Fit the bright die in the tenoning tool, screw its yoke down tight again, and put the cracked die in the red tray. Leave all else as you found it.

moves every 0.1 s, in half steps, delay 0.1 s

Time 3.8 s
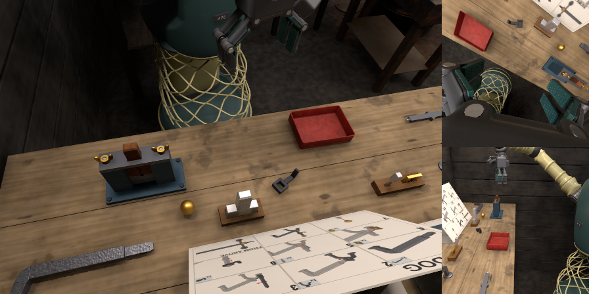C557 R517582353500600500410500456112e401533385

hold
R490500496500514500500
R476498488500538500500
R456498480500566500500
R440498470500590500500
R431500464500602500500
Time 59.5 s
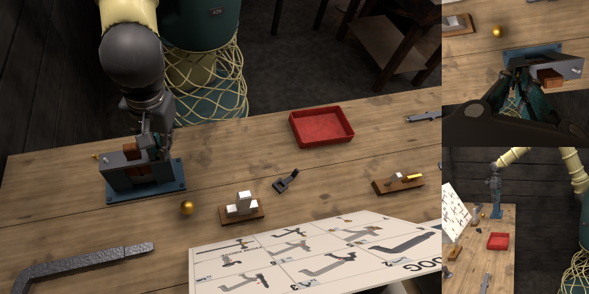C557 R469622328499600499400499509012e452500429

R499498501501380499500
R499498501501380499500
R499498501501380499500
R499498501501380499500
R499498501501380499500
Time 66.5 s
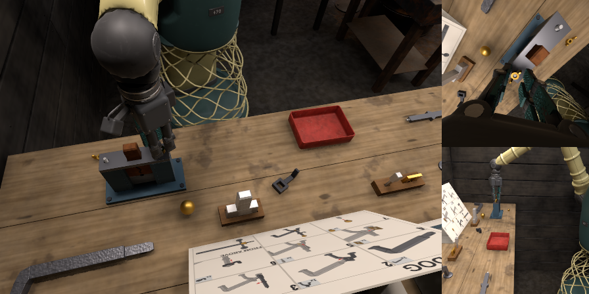C557 R469619328500600500459500591026e479506434

R500508500500524500474
hold
R500498500
hold
R499500501500490500500
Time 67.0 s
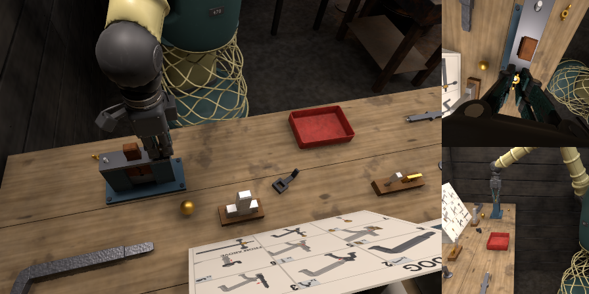C557 R469621328500600500479500598012e482507434

R500500500501448501500
R500500500501404501500
R499500501500384500500
R499500501500380497500
R499500501501380499500
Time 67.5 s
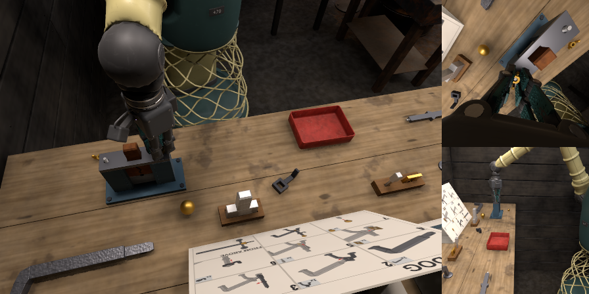C557 R469621328499600500428500569012e469503432

R499500501501380499500
R500500500501380499500
R499500501501380499500
R499500501501380499500
R500500500501380499500
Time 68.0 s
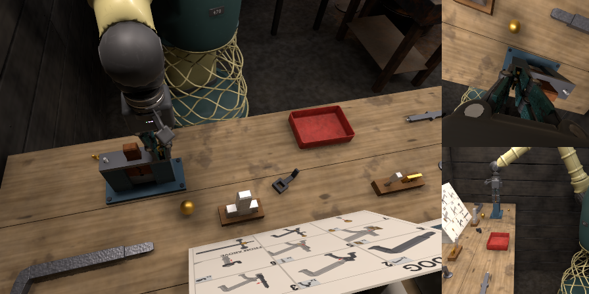C557 R469621328499600500406499465012e440500426

R500500500501380499500
R500500500501380499500
R499500501501380499500
R499500501501390499500
R499500501501430499500
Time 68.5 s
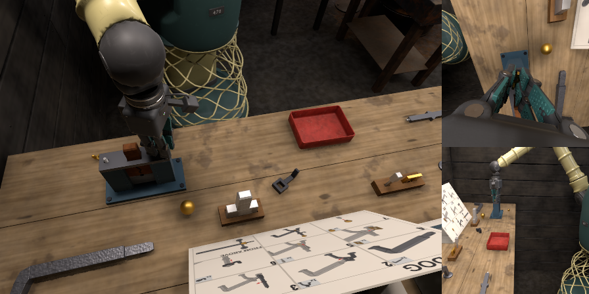C557 R469621328499600500491500400012e413507418

R500500500501476499514
hold
hold
R500500503500500500500
R501496501500508500500
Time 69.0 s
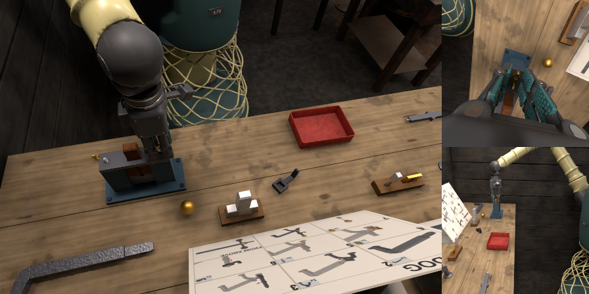C557 R469621328500600500522500402026e406510415

R501480501500550500500
R501466501500594500500
R503470503500616500500
R501484501500620500500
R500496500500620500500
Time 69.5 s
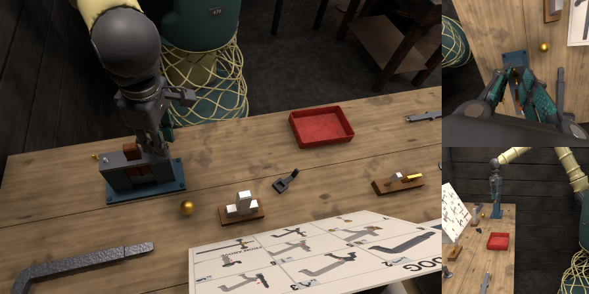C557 R469616328500600500465500406026e418503422

R500498500500618500500
R501498501501618501500
R501500501501620501500
R500502500499620501500
R500500500499620501500
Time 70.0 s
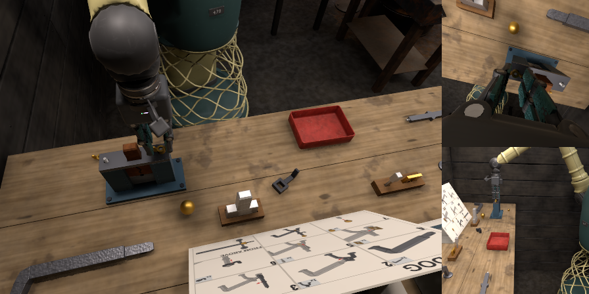C557 R469616328500600500400500503026e452499432

R499502501500618500500
R500510500500618500500
R501524501501620501500
R503532503501610501500
R501524501500568500500
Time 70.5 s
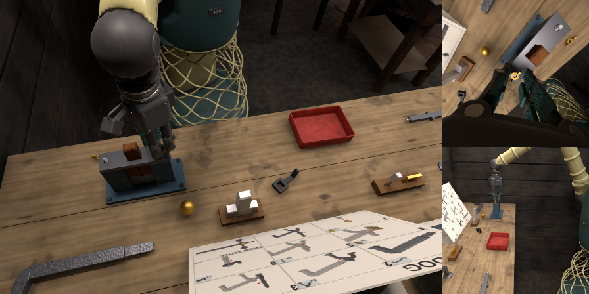C557 R469619328500600500459500591026e480506434

R497508500500524500474
hold
hold
hold
hold
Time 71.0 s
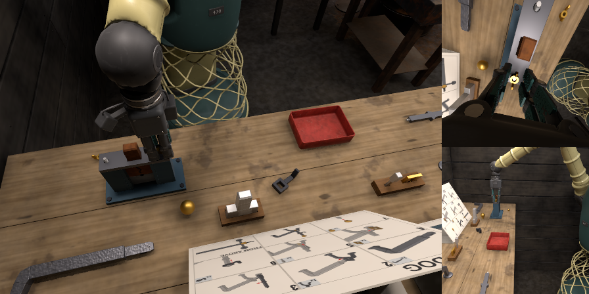C557 R469621328500600500478500598021e482507434

R500500503500500500500
R500500503500492500500
R500500503500450500500
R500500503500406500500
R500500503500384500500
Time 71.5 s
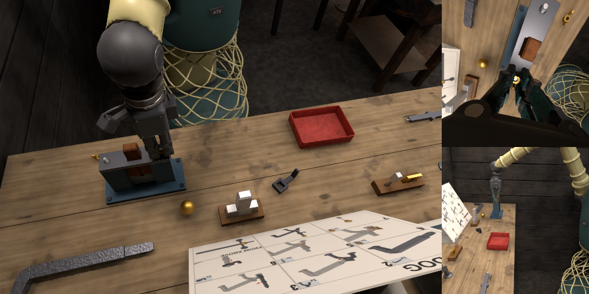C557 R469621328500600500464500593012e479506433

R500500503501378499500
R500500503501378499500
R500500503501378499500
R500500503501378499500
R499498501501378499500
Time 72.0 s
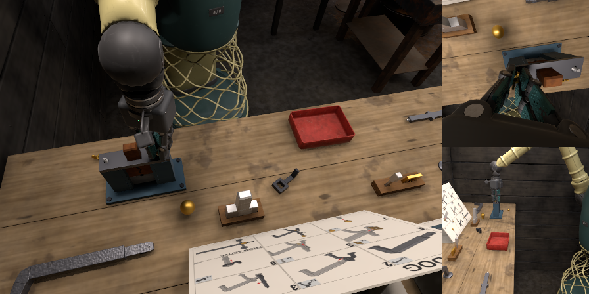C557 R469621328499600499400499499012e447500428

R499498501501378499500
R501498501501378499500
R501498501501378499500
R501498501501380499500
R500498500501380499500
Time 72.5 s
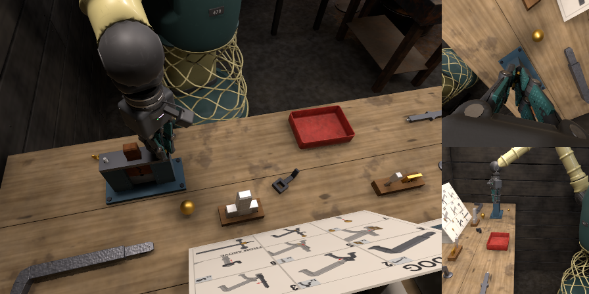C557 R469621328500600500449499414012e424503422

R500498500501388499500
R500498500501430499500
hold
R501498501500496500500
hold
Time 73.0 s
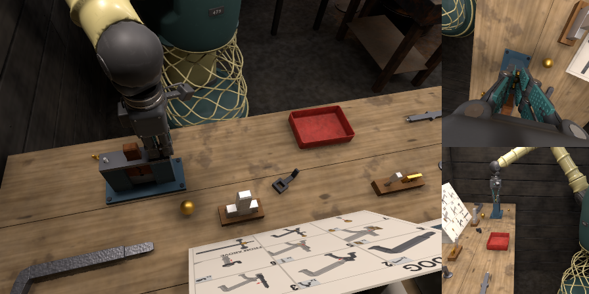C557 R469621328500600500522500402012e406510415

hold
R500498500500502500514
hold
hold
hold
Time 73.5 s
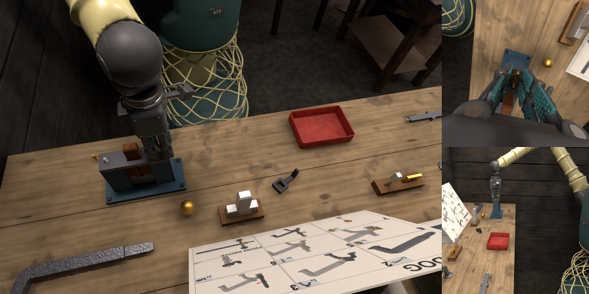C557 R469621328500600500522500402026e406510415

R501498501500508500500
R501482501500550500500
R501466501500594500500e561462537
R503468503499614501500e581458540
R501484504500618500500e595464537
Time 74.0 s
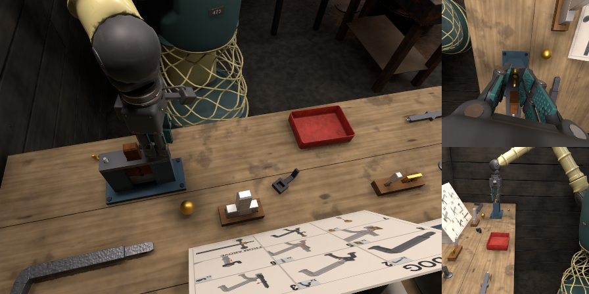C557 R469616328500600500475500403026e418503422

R500496500500620500500e602472532
R501500499500620500500
R501498501501620501500
R500498503501618501500
R500500500499618501500
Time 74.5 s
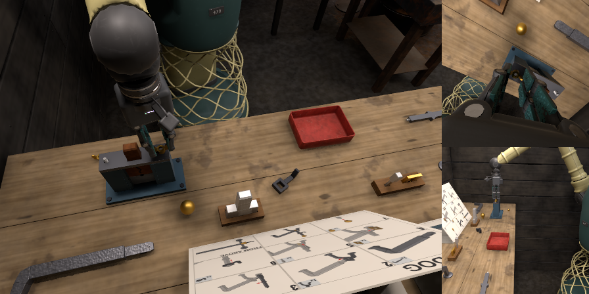C557 R469615328500600500402500481026e446498430

R500500500499618501500
R500502500500620500500
R500508500500620500500
R500522500500618500500
R500532500500610500500
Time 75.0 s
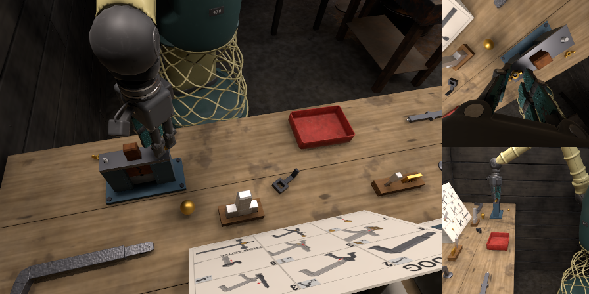C557 R469616328500600500432500573026e469501434

R500526500500570500500
R500510500500524500474
R499498501
hold
hold
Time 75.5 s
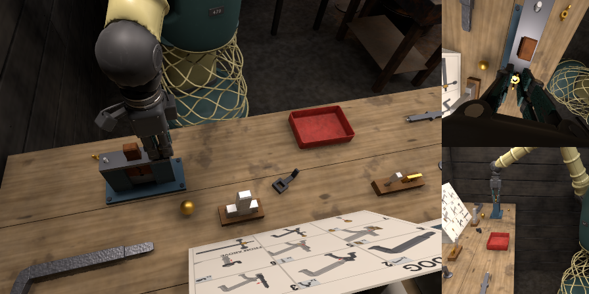C557 R469621328501600500478500598013e482507434

R501498501500492500500
R501498501500450500500
R500500500500404500500
R500500500500384500500
R500500500500380500500
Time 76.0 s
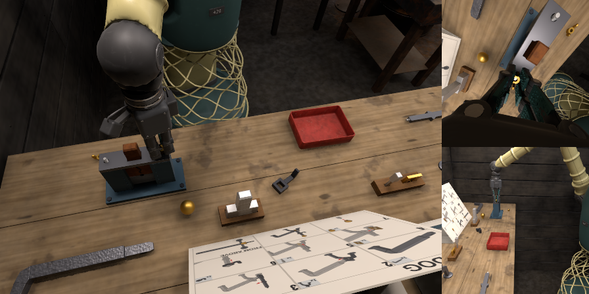C557 R469621328500600500436500577012e468502432

R501500501501380499500
R501500501501380499500
R500500503501380499500
R500500503501382499500
R499498501501382499500
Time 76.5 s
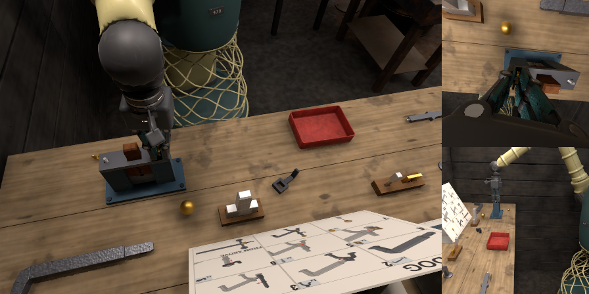C557 R469621328499600499403499476012e440500426

R499498501501380499500
R499498501501380499500
R499498501501380499500
R499498501501380499500
R499498501501390499500
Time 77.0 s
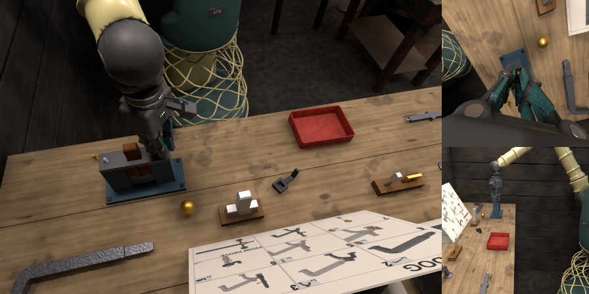C557 R469621328500600499480499402012e413506418

R499498501501432499500
R499498501501476499514
R500498500500496500500
hold
hold
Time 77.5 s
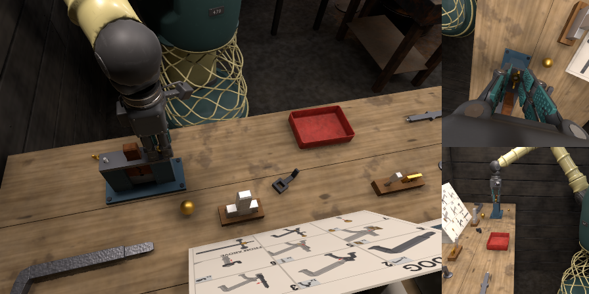C557 R469620328500600500522500403026e405510416

R501498501500510500500
R501482501500550500500
R501468501500594500500
R503470503500616500500
R503486503501620501500
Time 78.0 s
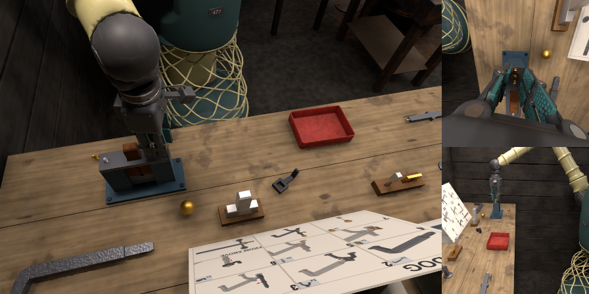C557 R469617328501600500486500401026e413505420

R500498500501620501500
R500500500500618500500
R500498503500618500500
R501498501500620500500
R501500499500620503500
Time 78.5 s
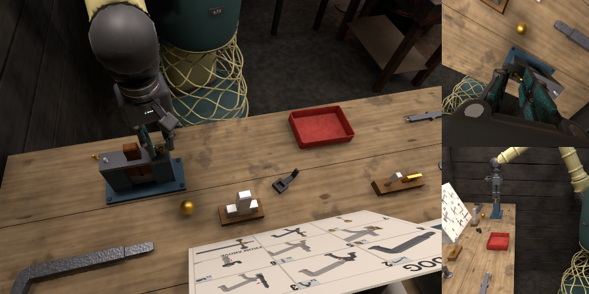C557 R469615328501600500402501480026e446498430

R501500499501618501500
R501502501500618500500
R499508501500620500500
R501522501500618500500
R503532500499610501500
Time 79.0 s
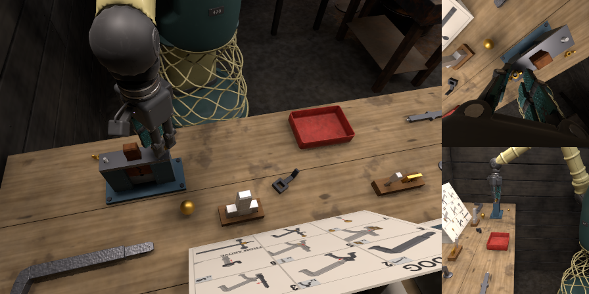C557 R469616328501600500432500573026e469502434

R500524500500568503500
R500508500500524500474
hold
R499498501500500500500
hold
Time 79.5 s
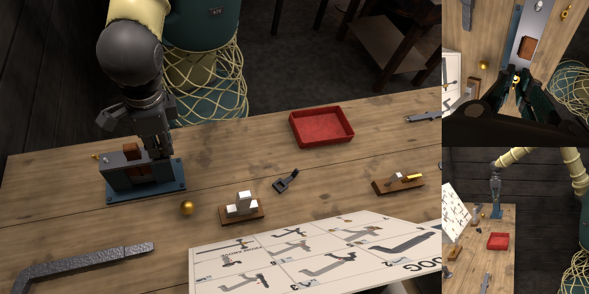C557 R469621328501600500478500598012e482507434

R501498501500492500500
R500498500500450500500
R500500500500404500500
R500500500500382500500
R500500500501380499500
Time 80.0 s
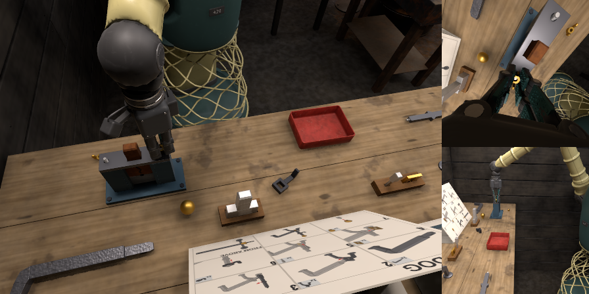C557 R469621328499600500436500577012e469503432

R500500500501380499500
R500500500501380499500
R500500500501380499500
R500500500501382499500
R500500500501382499500
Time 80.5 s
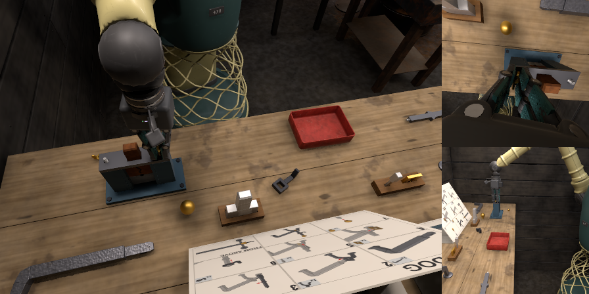C557 R469621328499600500403499475012e441500426

R500500500501380499500
R500500500501380499500
R500500500501380499500
R500500500503382497500
R500500500503390497500
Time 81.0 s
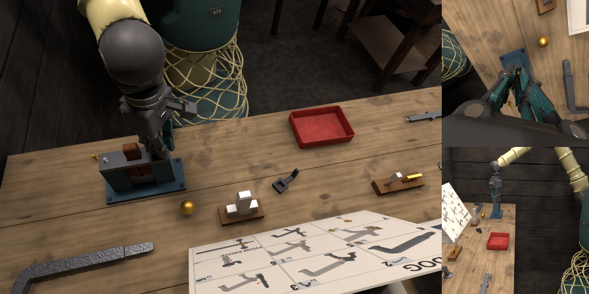C557 R469621328499600500470499405012e419504420

R500500500500430497500e437530478
hold
R501500501500498500500
hold
R500500500500500500514
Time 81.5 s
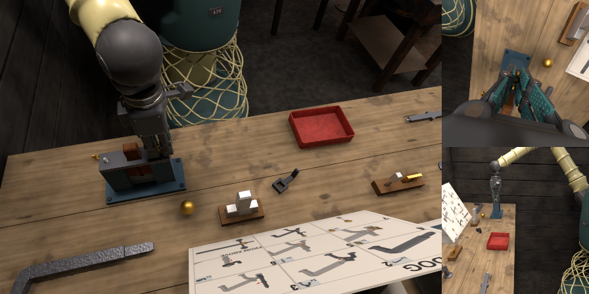C557 R469621328500600500522500403012e406510415

hold
hold
hold
R501496501500510500500
R501482501500550500500
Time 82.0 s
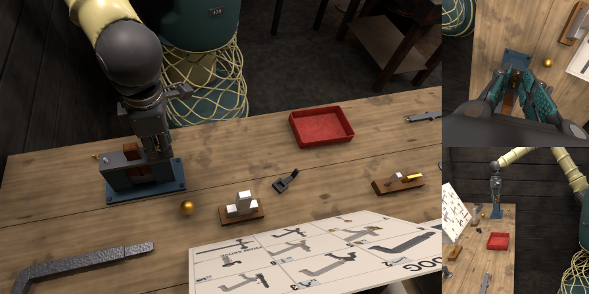C557 R469621328500600500522500402026e406510416

R501466501500594500500
R503468503500616500500
R501484501500620500500
R499496499501618501500
R500500500501618501500
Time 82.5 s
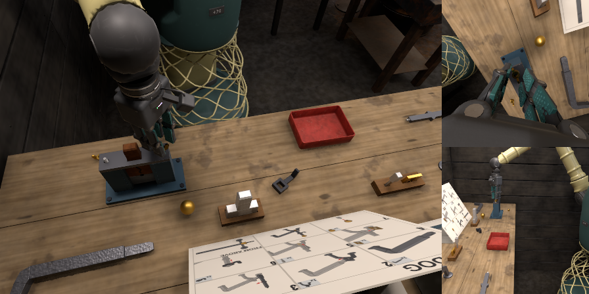C557 R469615328501600500444500417026e423501424

R501498501499620501500e601486525
R501498501499620501500
R500500500500618500500
R501502501500618500500
R501502501500618500500
